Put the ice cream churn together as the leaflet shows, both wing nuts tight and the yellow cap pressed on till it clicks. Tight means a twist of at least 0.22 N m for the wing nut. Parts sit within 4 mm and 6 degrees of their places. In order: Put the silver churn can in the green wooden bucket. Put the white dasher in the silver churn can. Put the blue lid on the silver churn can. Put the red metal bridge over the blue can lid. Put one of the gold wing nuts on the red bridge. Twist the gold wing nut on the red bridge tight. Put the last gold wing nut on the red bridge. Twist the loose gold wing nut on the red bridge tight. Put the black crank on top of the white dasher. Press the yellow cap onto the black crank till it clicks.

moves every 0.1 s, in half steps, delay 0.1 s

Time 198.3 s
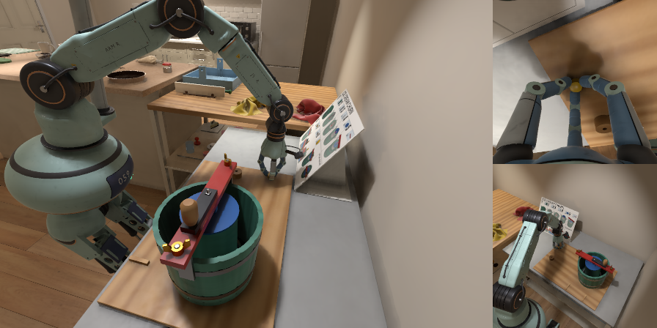C534 R528623415500600500411500455015t500486646i514508646m487508646e464502409

R499478497
R499468497
R499464497
R501476498
hold
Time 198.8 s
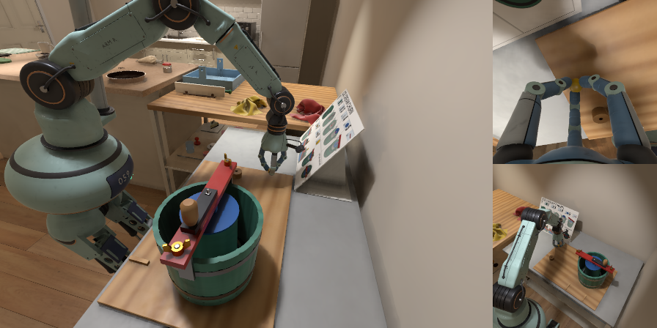C534 R528616415500600500411500455014t500486646i514508646m487508646e462498409

R500502500
hold
hold
hold
R498472499
R498440495
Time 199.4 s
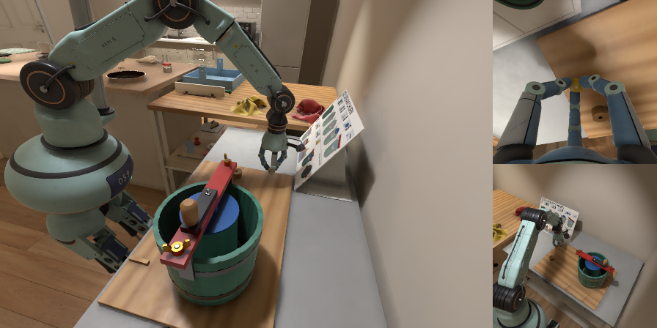C534 R528614415500600500411500455014t500486646i514508646m487508646e461496409

R490412484
R483400471
R480404456500500500500
R475412444
R470422440
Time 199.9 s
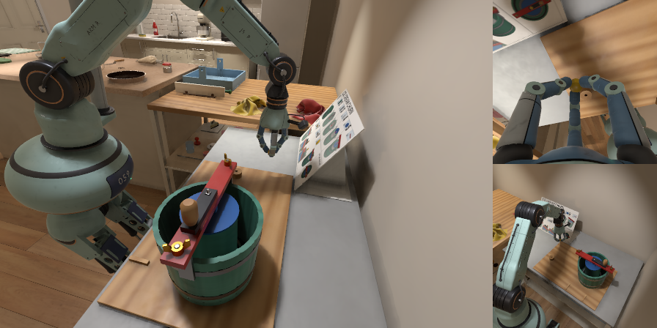C534 R523589405500600500411501455014t500486646i514508646m487507646e450480404

R468426436
R462432431
R459436422
R459442418
R460446416
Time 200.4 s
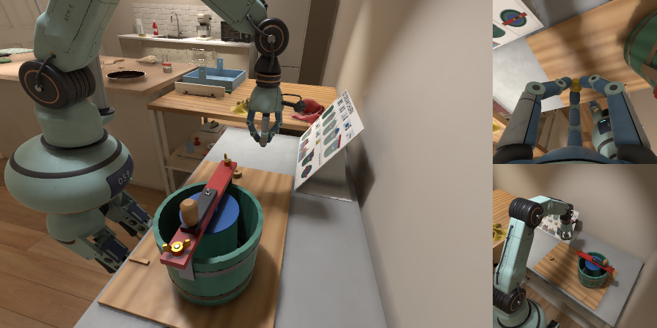C534 R513571385501600501411501455014t500486646i514508646m487507646e436468396

R460452416
R457458417
R458462415
R457466410
R456476407
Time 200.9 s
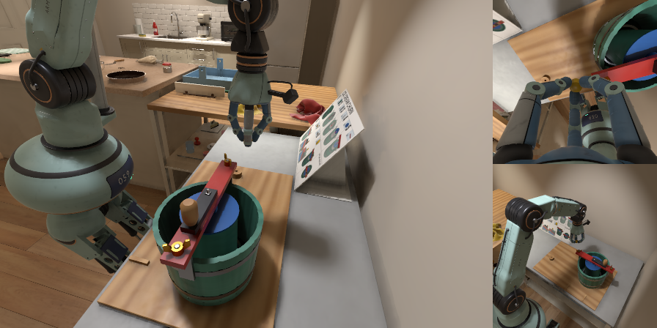C534 R502559362500600501411501455014t500486646i514508646m487507646e427463390

R453486404
R454492402
R455498400
R460506412
R465514428
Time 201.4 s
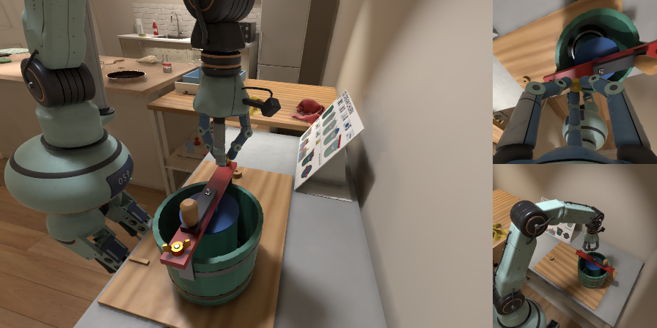C534 R490558336500600501411501455014t500486646i514508646m487507646e423463382

R477524452
R489528474
R495518488
hold
R500500500i488492493m513494493
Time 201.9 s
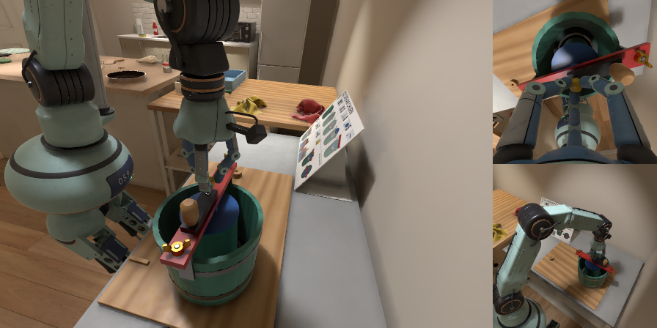C534 R486563329500600500411500455014t500486646i514508646m487507646e424464378

hold
hold
hold
R499504502t500513494i484490491m516492491
R497508501t500514493i483490490m517491490
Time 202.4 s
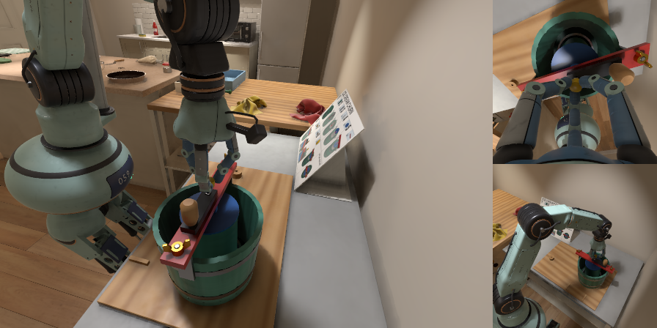C534 R486563329500600500411500455014t500486646i514508646m487507646e424464378

R497510501
R496512503i483489490
hold
hold
hold
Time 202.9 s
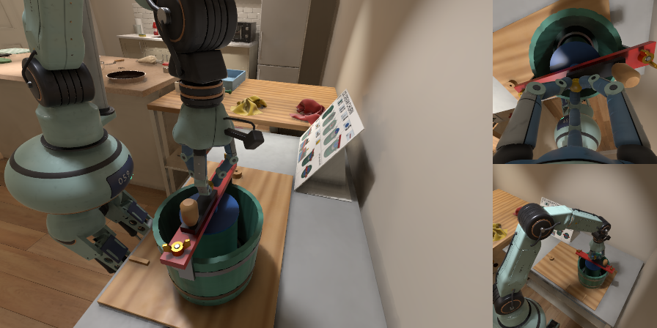C534 R486565329500600500411500455013t500487646i514508646m487507646e424464378

R500504500
R499508502
R499512502
R500514500
R500514500
R500512500
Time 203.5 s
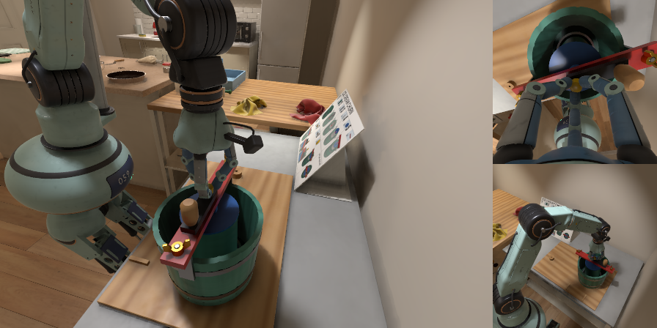C534 R486567329500600500411500455013t500487646i514508646m488508646e425465377

R498514499
R498516499
R498516499500500500500
R498514499
R500506500i482490490m516490490
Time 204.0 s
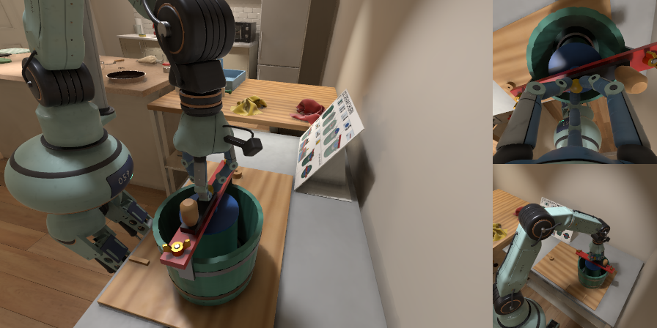C534 R486568329501600500411501455013t500487646i514508646m488507645e425465377

R500498500
R500492500
R500488500
R500492500i484488490m517492490
hold
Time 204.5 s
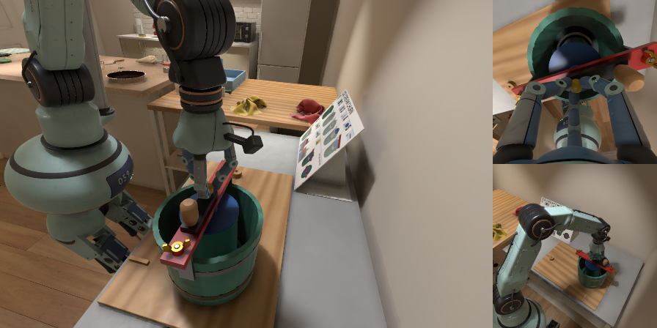C534 R486567329500600500411500455013t500487646i513509646m487506645e425465378

hold
R500490500
R500482500
R500482500
R501484498m517493490
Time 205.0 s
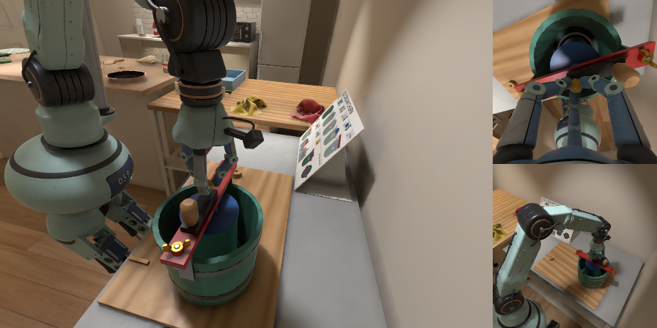C534 R486564330500600500411500455013t500487646i514508646m487506645e424464378

R501490498
hold
hold
R499504502
R499510502
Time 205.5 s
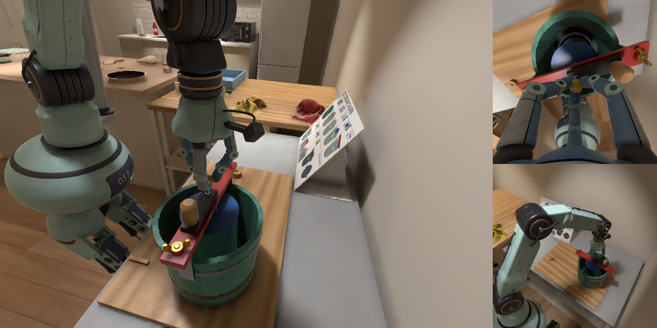C534 R486562329500600500411500455013t500487646i514508646m488507645e424464379

R497516501
R497518501
R498518499
R500518500
R500518500
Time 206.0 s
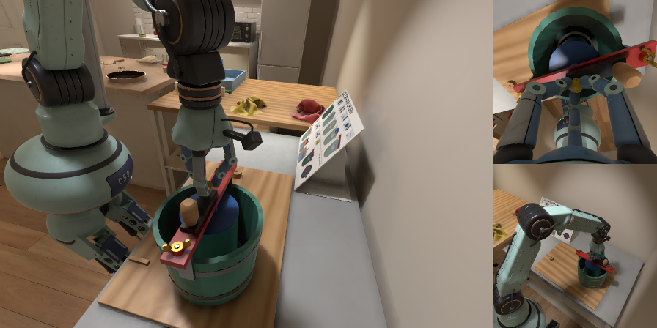C534 R485566329500600500411500455013t500487646i514508646m488507645e424464378

R499516502
R499516502
R500520500
Ri482490490m516491491
hold
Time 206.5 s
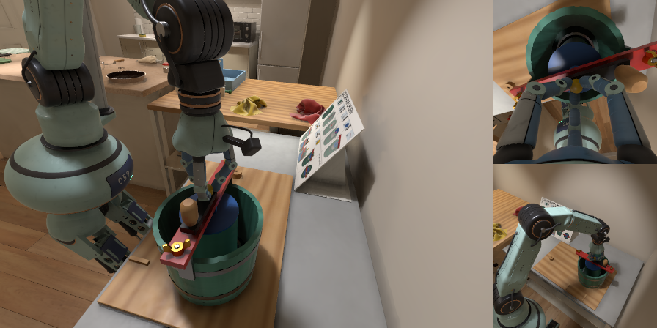C534 R485568330501600499411501455012t500487645i514508645m488507645e425465377

R498512499
R498504499
R500496500
R500490500
R500490500
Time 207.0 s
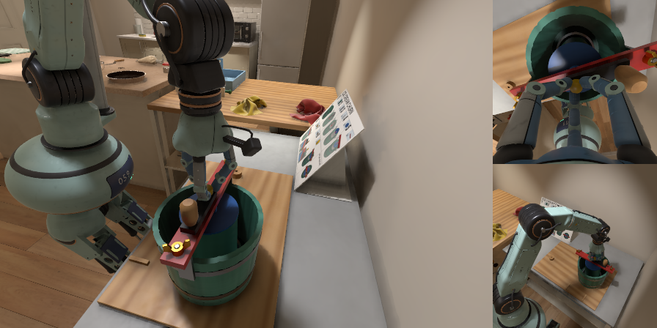C534 R485568329500600500411500455013t500487646i514509646m488506645e425465378

hold
hold
hold
R500492500
R501484503
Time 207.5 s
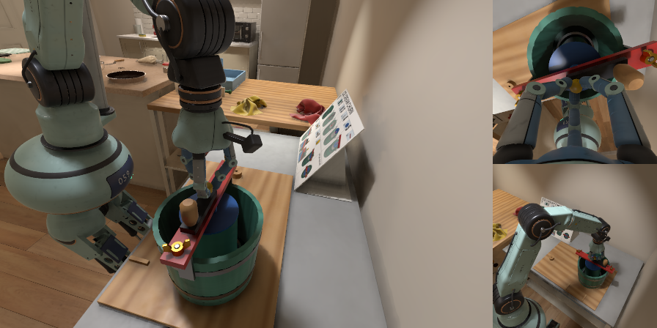C534 R485566329500600500411500455013t500487646i514509646m488506645e424464378

R499480502
R500482500
R501490498
hold
Ri483488490m517492490
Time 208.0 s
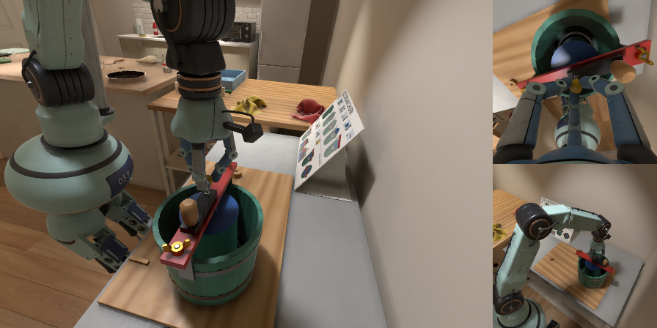C534 R486562330500600500411500455013t500487646i514509646m488506645e423464379

hold
hold
R500504500
R499508497
R500516500
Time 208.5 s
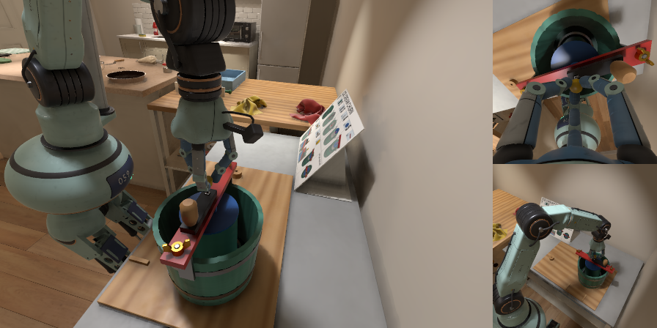C534 R485563329500600500411500455013t500487646i514508646m488507645e424464378

R499520502
R499520502
R500518500
R500518500
R500516500
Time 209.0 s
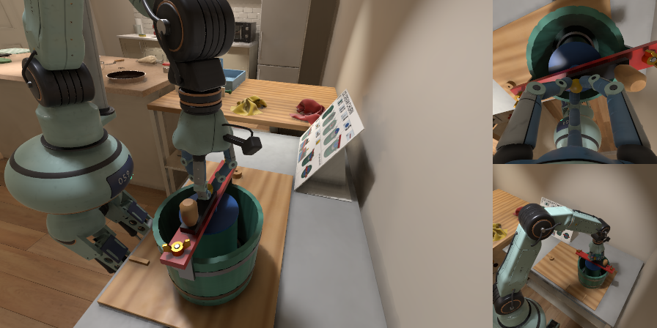C534 R485568330500600500411500455012t500487646i514508646m488506645e425465378

R499518502
R499522502
hold
hold
R499516502
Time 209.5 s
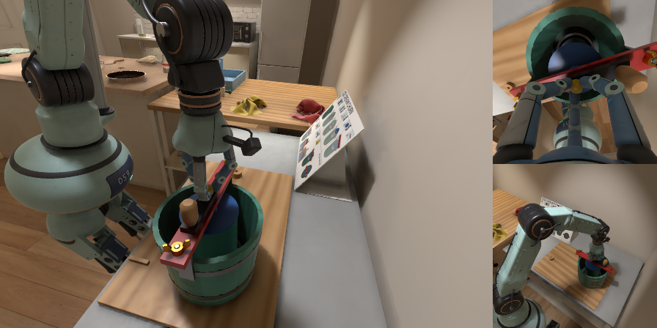C534 R486568330501600499411501455012t500487645i514508645m488507645e425465378

R498510499
R498506499
R498500499i483490490m516491490
R499496502
R499490502
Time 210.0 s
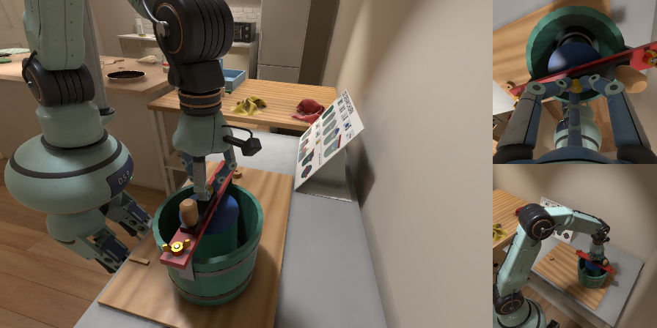C534 R485568330500600500411500455013t500487645i514508646m488506645e425465378

hold
hold
hold
hold
R500502500
R499504502t500510495i486492493m512494493
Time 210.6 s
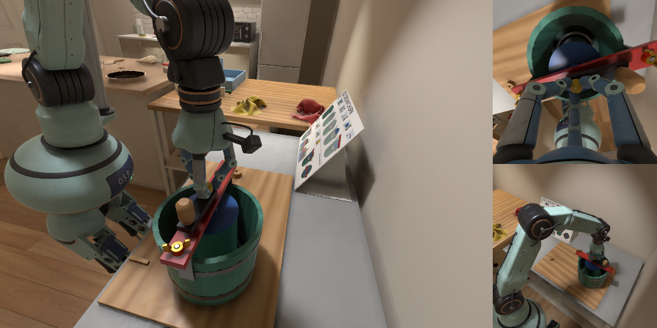C534 R485567330500600500411500455012t500487645i514508646m488506645e425465378

Rt500503499i495497498m504498498
Rt500499500i501500500m499501500
Rt500498500i502501500m498501500
hold
R500500500
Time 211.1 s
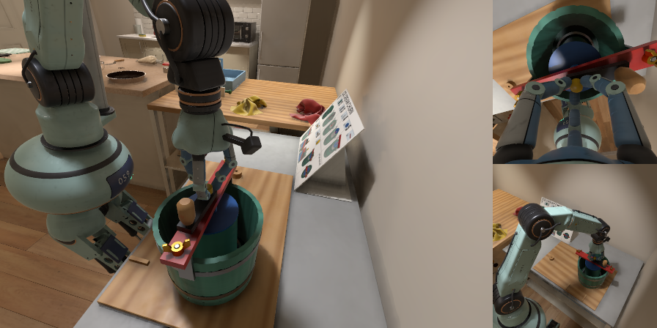C534 R485567330500600500411500455017t500485646i516510646m486508646e425465378

Rt500493500i504502499m495502500
Rt500486501i511506500m490506501
Ri511506500m490506501
Ri506503500m492505501
Rt500497500i501501500
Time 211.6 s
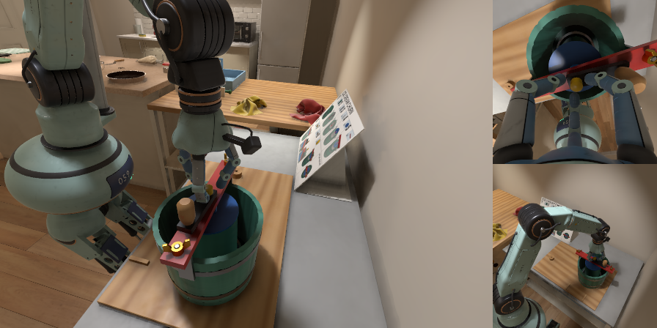C534 R485567330500600500411500455040t500472647i526515646m477513646e425465378

hold
R500496500m499501500
R499476502
R498450504t500499500i501500500m499501500
R495428504
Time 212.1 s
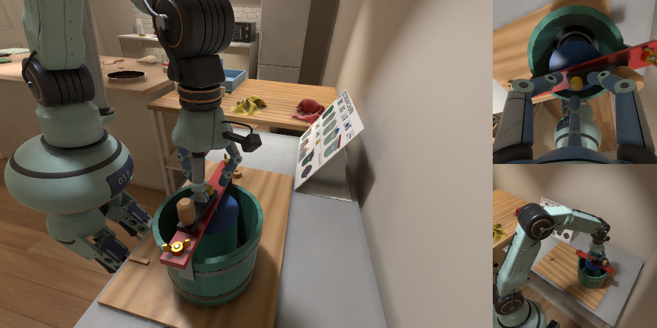C534 R485564330500600500411500455044t500470647i526515646m474515646e423463379

R493418505t500494500i505503500m495503500
R486416511
R475420518t500495500i505503500m495503500
R464428526t500491500i509505500m491505500
R455436531t500494500i505503500m495503500
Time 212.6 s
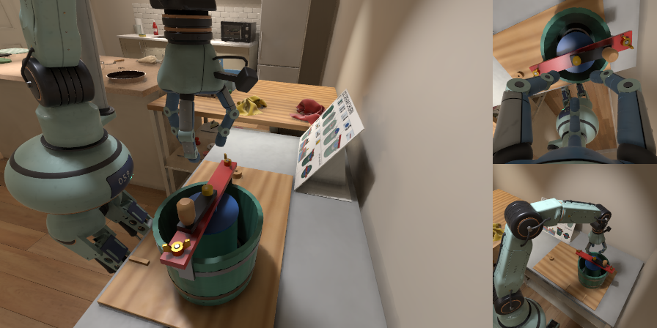C534 R482544333501600500411500455055t500465647i531518646m469517647e416458385

R459450526t500489500i509505500m491506500
R470464518
R486482509m495503500
R496496503
hold
